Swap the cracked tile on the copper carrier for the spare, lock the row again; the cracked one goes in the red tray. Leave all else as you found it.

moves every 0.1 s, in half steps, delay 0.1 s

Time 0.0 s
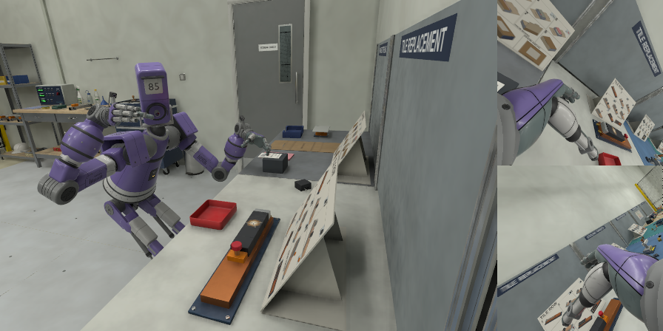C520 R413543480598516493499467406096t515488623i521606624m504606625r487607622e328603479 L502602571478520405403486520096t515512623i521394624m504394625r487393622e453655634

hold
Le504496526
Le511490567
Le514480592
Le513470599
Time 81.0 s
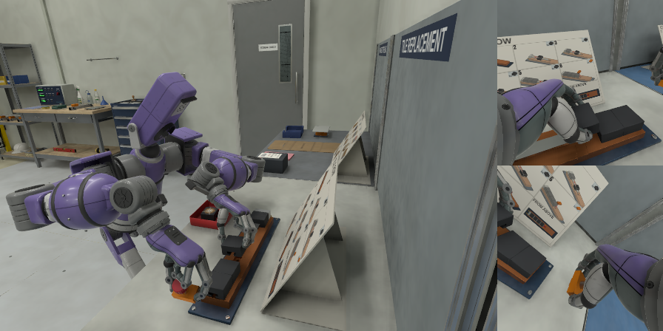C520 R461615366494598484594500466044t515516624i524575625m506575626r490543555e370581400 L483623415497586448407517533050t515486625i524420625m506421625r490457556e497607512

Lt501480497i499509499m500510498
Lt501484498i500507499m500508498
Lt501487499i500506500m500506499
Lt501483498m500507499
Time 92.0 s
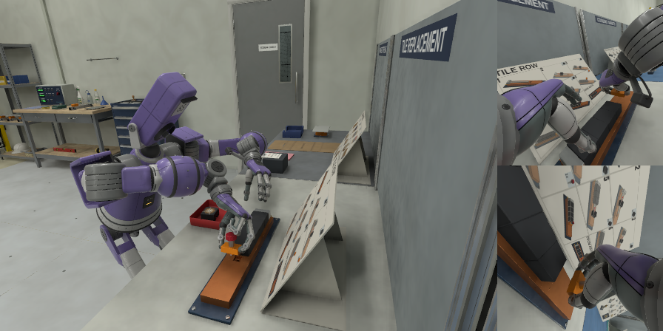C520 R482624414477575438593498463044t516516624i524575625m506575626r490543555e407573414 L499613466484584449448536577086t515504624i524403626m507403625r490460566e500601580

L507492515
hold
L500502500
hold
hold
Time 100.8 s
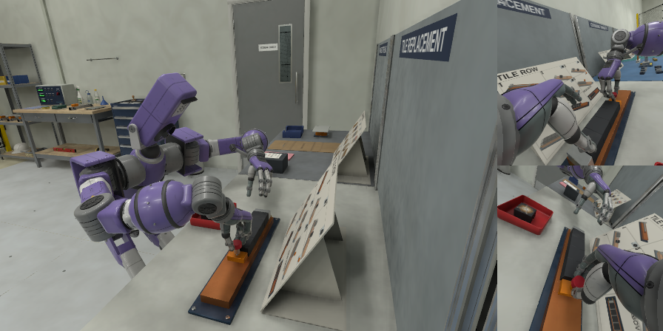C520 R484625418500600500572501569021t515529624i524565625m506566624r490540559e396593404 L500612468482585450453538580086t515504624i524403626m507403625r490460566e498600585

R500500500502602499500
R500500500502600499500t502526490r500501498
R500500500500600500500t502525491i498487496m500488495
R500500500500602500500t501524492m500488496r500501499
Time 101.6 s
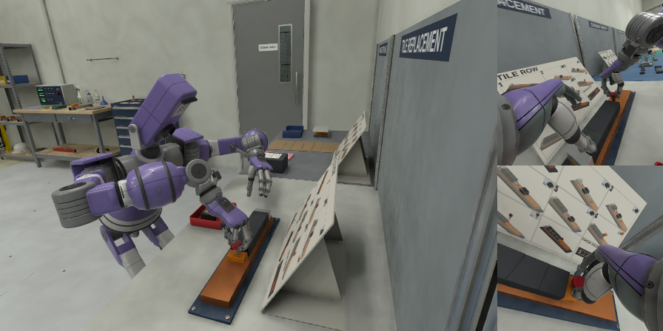C520 R484625418500600500579500438022t515529624i524566625m505566625r490543555e394582405 L500612469482585450453538580086t515504624i524403626m507403625r490460566e498600585

R500500500500614500500e589484555
R500502500498610501500e582468566
R500502500499612503500e580458579
R500500500499604503500t500516495i499492498m500492497e571472578
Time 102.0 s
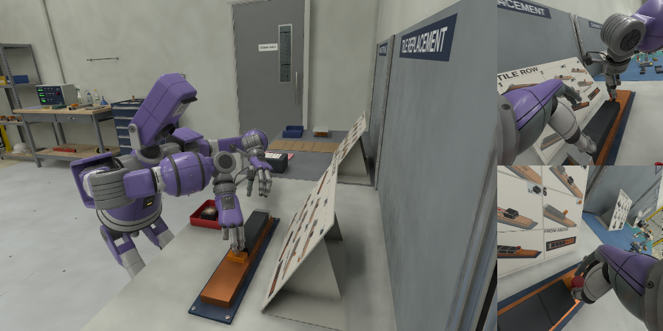C520 R484625418500600500507500400022t516529624i524566625m505565625r490543555e412576416 L500612468482585450453538580086t515504624i524403626m507403625r490460566e498600585

R498500501500576500500t500504499i500498499m500498499e550484557
R498500501499538498500t500499500i500501500m500501500
R498500501500500500500t500499500i500501500m500501500e500488506
R500500500500466500500t500499500i499502500m500502500
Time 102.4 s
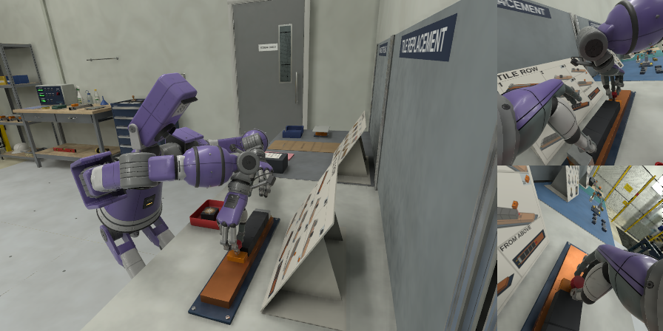C520 R484625418500600500453500412025t516527624i524567625m505566625r490543555e422572428 L500612468482585450453537580086t515504624i524403626m507403625r490460566e498600585

R500500500500428500500t500498500i500502500m500503500
R500500500500398500500t500497500i500503500m500503500
R498500501500386500500t499497500r500499502
R498500501502388499500i500501500r500499505
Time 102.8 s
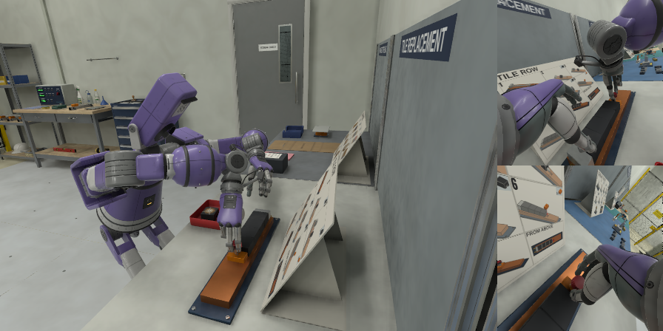C520 R484625418499600500498500400030t516525624i524570625m505569625r490543555e413569421 L500612469482584450453538580086t515504624i524403626m507403625r490460566e498600585

R500498500502386499500m501501500r500499505e409514439
R499498498501388497500r500499505
R499498498501390497500r500499505
R499500498502392499500r500499505e438536465
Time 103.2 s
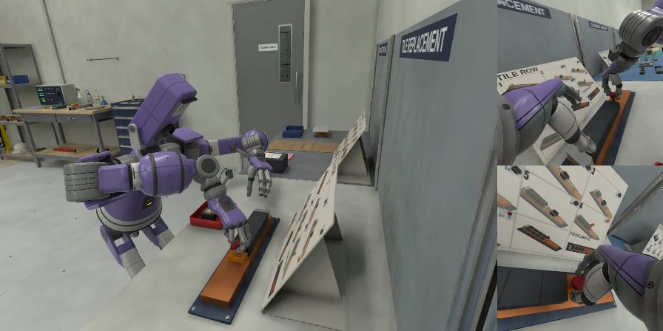C520 R484625418499600500572500431033t516523624i524571625m506571625r490541561e395571408 L500612468482584450453538580086t515504624i524403626m507403625r490460566e498600585

R499500498502398499500
R501498497501404497500
R501500497501406497500
R503500497502406499500e530572497
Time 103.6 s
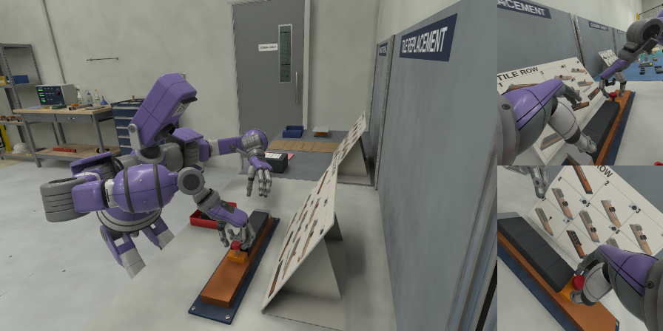C520 R483625418499600499600501508033t516523624i524571625m506571625r490540566e387582402 L500612469482585450453538580086t515504624i524403626m507403625r490460566e498600585

R501500497502404499500e552576506
R501502497502398499500
R502500499500402500500t499505500i500496500m500496500
R501502502500426500500
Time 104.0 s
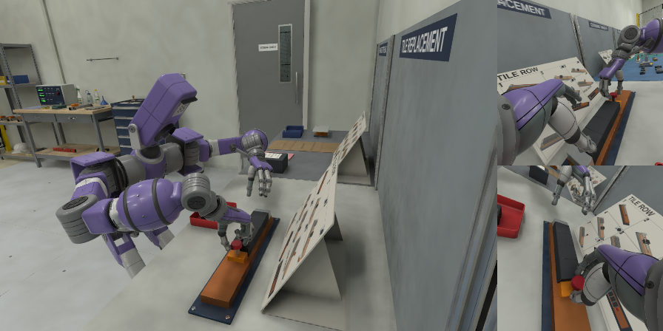C520 R484625418500600500569500572033t515523624i524570625m506571625r490540566e401593406 L500611468482585450453538580086t515504624i524403626m507403625r490460566e498600585

R501500502500464500500t500505500i500496500m500495500
R500500500500502500500t500504499m500498500
R500500500499538503500t502526491i498489497m499489496r500500498
R499502498499576503500t505544478i497479492m499480490r500500497e431494468
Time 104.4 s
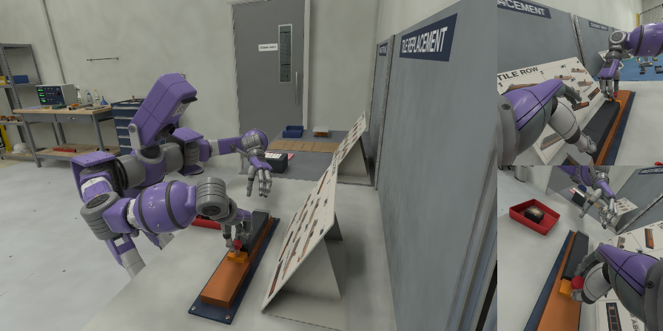C520 R484625418500600500555499583025t515527624i524566625m506567625r490540566e402594407 L500612468482585450453538580086t515504624i524403626m507403625r490460566e498600585

R498500501500600500500t507547474i497477491m499477488r500500497
R498500501499604498500t507545476i496477491m499477489r500500497
R501500502500600500500t507542479i496478492m499478490r500500497e454466488
R501500502500598500500t507536483i497481493m502482492r500500497
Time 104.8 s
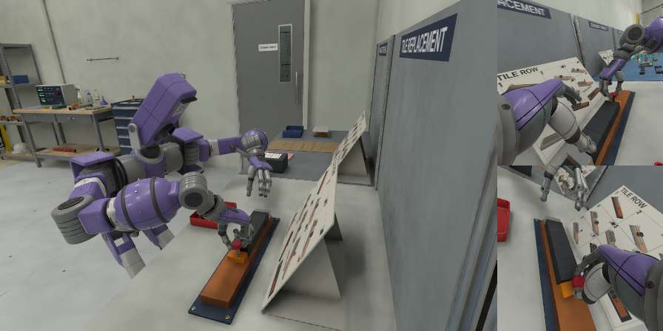C520 R483625418499600500593501537019t513531623i524565625m503565624r490540562e390591402 L500612468482585450453538580086t515504624i524403626m507403625r490460566e498600585

R500500500500600500500t505531487i498484495m505488495r500501497
R501500502500604500500t504523491i497488496m504491496r500501497
R501500502500610500500t503516495i497492498m502493498r500501497
R503500501500614500500t503512497i497494498m501495498r500501498
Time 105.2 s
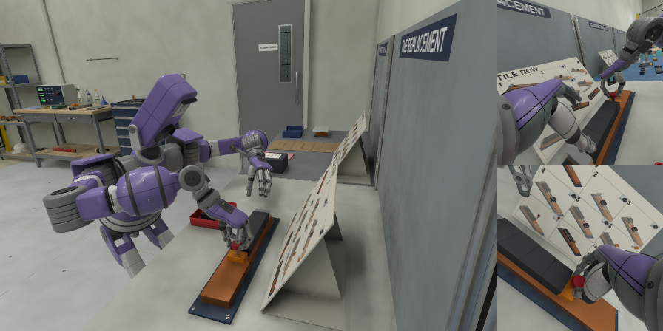C520 R483625418499600500594501466020t514530624i525565625m505565625r490541558e389583403 L500612468482585450453538580086t515504624i524403626m507403625r490460566e498601585

R503500501500614500500t503510497
R503500501498616501500t503512497i498493498r500501499
R503500503499614503500t504519494i498490497m500492497e590474563
R503502501499612503500t505528490i497486496m500488496r500501500e585460575
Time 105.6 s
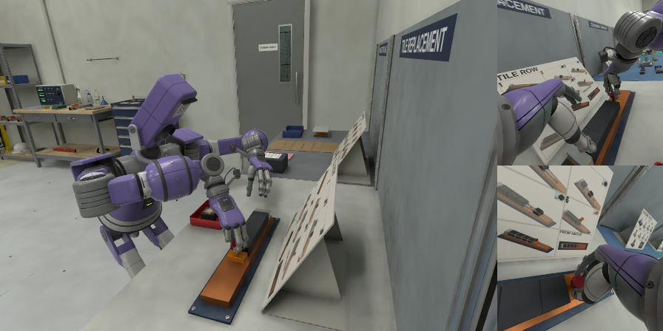C520 R484625418501600501537500407022t514528624i524566625m506565624r490542556e405579410 L500612468482585450453538580086t515504624i524403626m507403625r490460566e498601585

R503500501499612503500t505529489i497485495m500488495e577462582
R501500502501594502500t502513496i499494498m500495498e565478571
R501500502500562500500t500499500i501501500m500501500r500499500e541486550
R500500500500520500500t501498500i500502500m500501500
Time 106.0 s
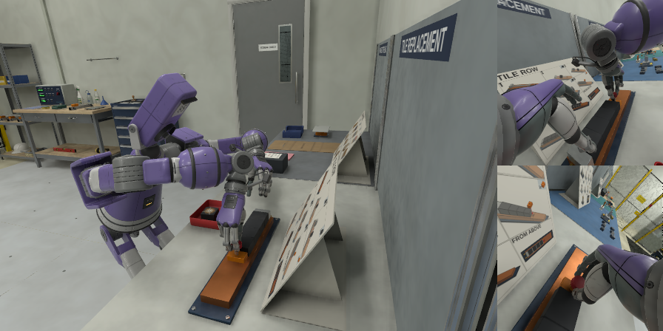C520 R484625418500600500462500407021t513529624i524565625m506565625r490543556e420573425 L500612469482585450453538580086t515504624i524403626m507403625r490460566e498600585

R501500502501486502500t501498500i500502500m500502500
R500500500501446502500t501498500i500502500m500502500e467478475
R500500500500412500500t500497500i500503500m500503500
R496500501500394500500t500498500i500502500
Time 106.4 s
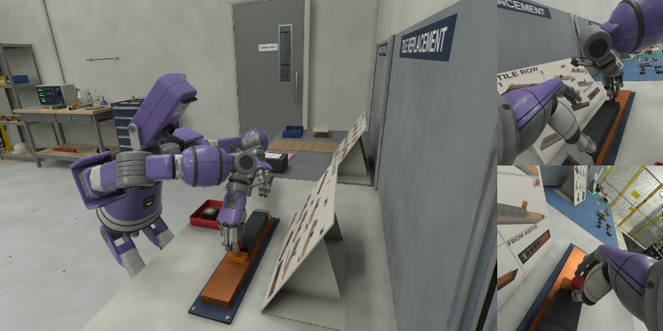C520 R484625418500600500478500403028t514525624i524568625m506568625r490542556e415568423 L500612468482585450453538580086t515504624i524403626m507403625r490460566e498600585

R496500501502386499500t500498500r500500501
R498498501503388501500t501499500r500499505
R500500500500388500500m500501500r500498506
R499500498500388500500r500498506e419530451
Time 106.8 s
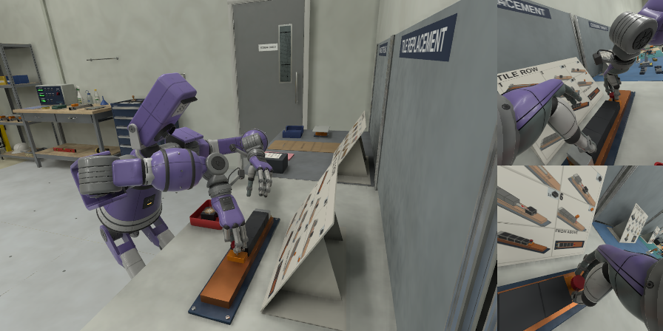C520 R484625418499600500556500417031t514523624i524570625m506570625r490541559e398571409 L500612468482584450453538580086t515504624i524403626m507403625r490460566e498600585

R499500498502390499500i500501500r500499505
R499500498502396499500
R501500496502400499500
R501500496502404499500r500500501
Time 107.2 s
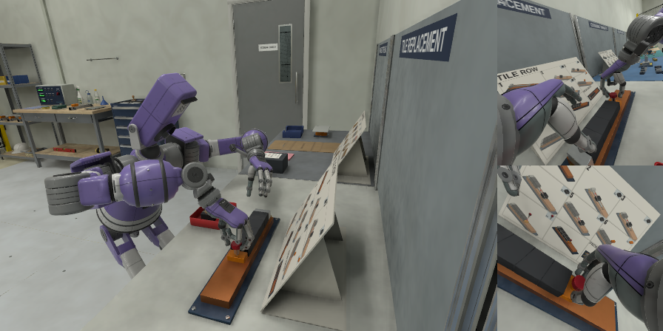C520 R483625418499600499598500481032t514523624i524571625m506570625r490540565e387579403 L500612468482585450453538580086t515504624i524403626m507403625r490460566e498600585

R501498497502404499500e515562493
R502500499502408499500e536572501
R501502497503402501500
R501504497503394501500
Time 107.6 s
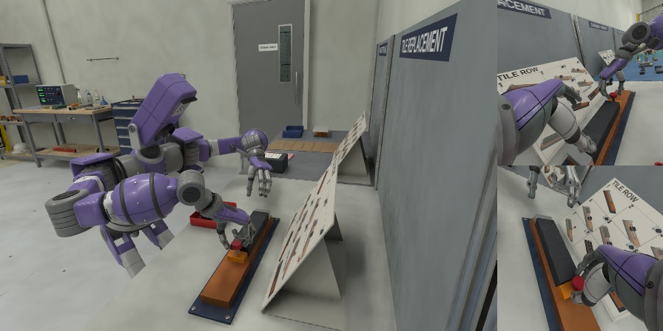C520 R484625418500600499587500549032t514523624i524571625m506570625r490540566e394592403 L500611468482585450453538580086t515504624i524403626m507403625r490460566e498600585

R503500501502414499500t501504500i499496500m501496500
R501500502500442500500
R498500501498472501500i500496500m500496500
Rt500503500i500496500m500499500
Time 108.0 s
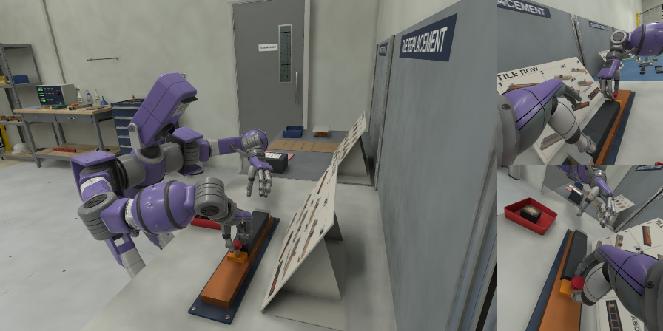C520 R484625418500600500548499587026t515526624i523568625m507567625r490540566e406593409 L500612469482585450453538580086t515504624i524403626m507403625r490460566e498600585

R500500500i500499500m500498500
Rt502522493i499491497m500489496r500501498
Rt504536484i498483494m499482492r500500497
R500500500500512500500r500500497
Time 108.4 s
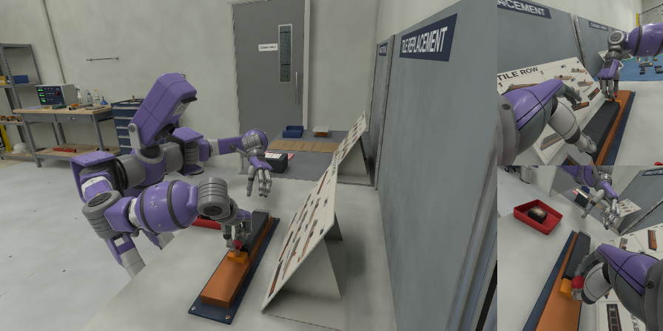C520 R484625418500600500547500588022t515529624i524565625m506566625r490540565e406593409 L500612468482585450453538580086t515504624i524403626m507403625r490460566e498600585

R500500500500528500500t504534485i497483494m499481492r500500497
R500500500500560500500t504532486m499482492r500500497
R500500500500590500500t503529488i497485495m500484493r500500497e421490464
R500500500500602500500t503528489i498486496m500485494r500501497
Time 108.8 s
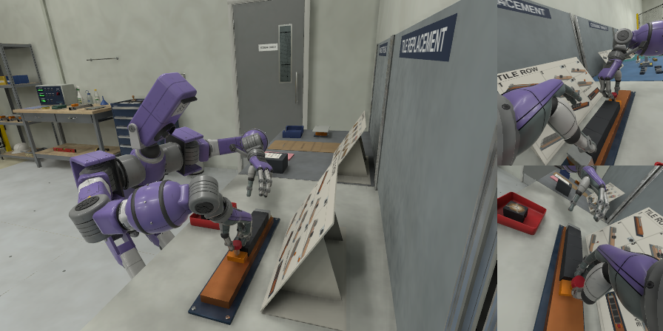C520 R484625418500600500572501569020t515530624i524565625m505565625r490540561e400594405 L500612469482585450453538580086t515504624i524403626m507403625r490460566e498600585

R500500500500604500500t503529489r500501497
R500500500500598500500t503530488i498485495
R500500500501596497500t503528489r500501498
R500500500502600499500t502525491i498488496m500487495
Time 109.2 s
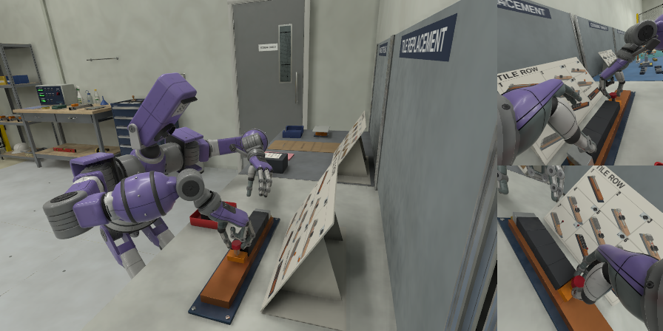C520 R484625418499600500600501502021t515530624i524565625m506566625r490541557e388588401 L500612469482585450453538580086t515504624i524403626m507403625r490460566e498600585

R501500502500606500500t502523492i498489497r500501499
R501500502500610500500t502522493m500488496r500501499
R500500500500614500500t502521493
R500500500500616500500t502520493i498490497e584478546
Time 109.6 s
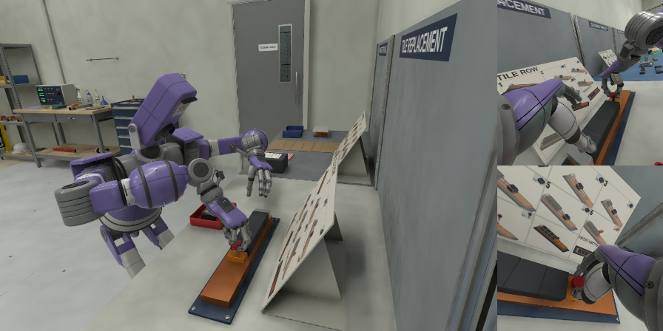C520 R484625418501600501564500424021t515529624i524565625m506566625r490543556e398581406 L500612468482585450453538580086t515504624i524403626m507403625r490460566e498600585

R500502500499614503500m499489496e592478558
R501502502499614503500t501519494e588464570
R500502500501612502500t501520494e582460579
R500500500500602500500t500513496i499493498m500493497e571470576
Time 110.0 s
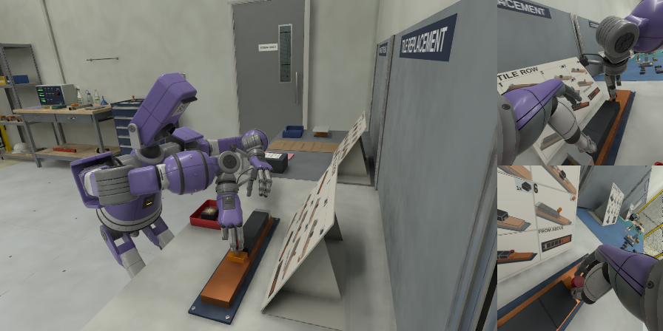C520 R484625418500600500497500400021t516529624i524565625m506565625r490543555e412576416 L500612468482585450453538580086t515504624i524403626m507403625r490460566e498600585

R498500501498576501500t500503499i500499499m500498499e551484559
R499500503498540501500t500499500i500501500m500501500e526488536
R498500501500502500500t500499500i500502500m500502500
R500500500500466500500t500499500i500502500m500502500
